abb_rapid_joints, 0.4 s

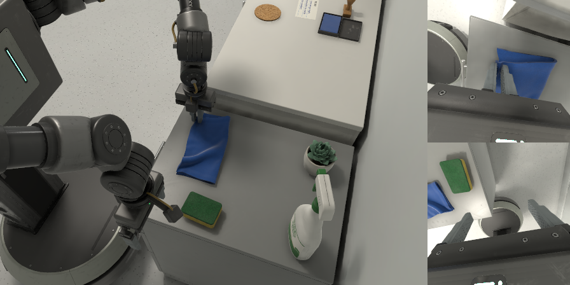R joints 129 3 -138 104 -38 29 -172, 511 -96 178, 0 0 -100, 0 -100 0, 110. L joints 98 43 -120 114 -65 -4 -109, 459 309 20, 0 0 -100, 100 3 0, 10. Torso joints 553. Camera 740 -319 886, -19 53 -83, 94 34 0
T_ROB_R: MoveAbsJ [129.4,2.7,-138.2,103.9,-37.8,28.8,-172.5], vmax, fine, tool0;
T_ROB_R: g_MoveTo 110.0;
T_ROB_L: MoveAbsJ [98.4,42.8,-120.3,114.0,-65.0,-4.2,-109.4], vmax, fine, tool0;
T_ROB_L: g_MoveTo 9.9;
Set_torso [552.9];

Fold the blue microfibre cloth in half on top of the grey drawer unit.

T_ROB_L: MoveAbsJ [98.3,42.8,-120.3,113.7,-65.0,-3.9,-109.6], vmax, fine, tool0;
T_ROB_L: g_MoveTo 2.0;
